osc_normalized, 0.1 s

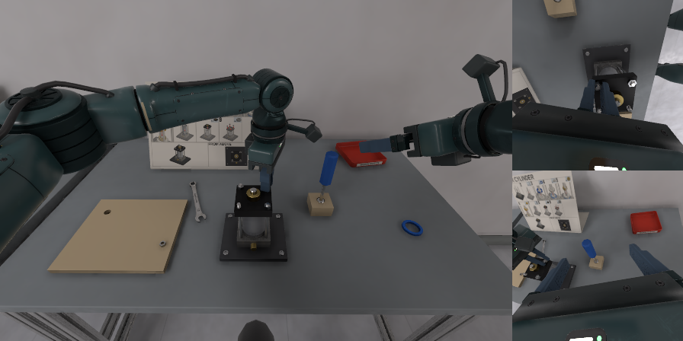R 483 -257 279, 77 28 -57, 34 -94 0, 110. L 499 -25 160, 0 0 -100, -95 33 0, 12. Base. Head 0 38. Camera 116 0 496, 79 0 -62, 0 -100 0

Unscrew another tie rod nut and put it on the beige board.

[0.000, 0.000, 0.000, 0.000, 0.000, 0.000, -1.00, 0.000, 0.000, 0.000, 0.000, 0.000, 0.018, 0.52, 0.000, 0.000, 0.000, 0.000, 0.000]
